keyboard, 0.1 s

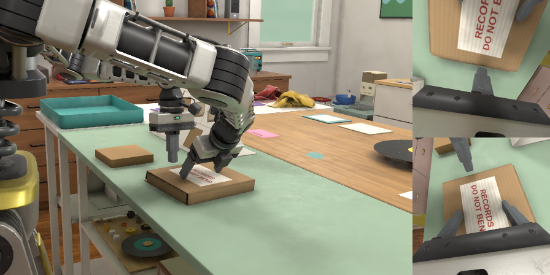R -4 356 1141, -36 75 55, 84 0 55, 90. L -81 353 1237, 3 99 -10, -82 -3 -57, 0. Base. Camera 402, 0 23 97, 100 -2 0

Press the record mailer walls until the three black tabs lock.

L> d22 r1 w4 j2
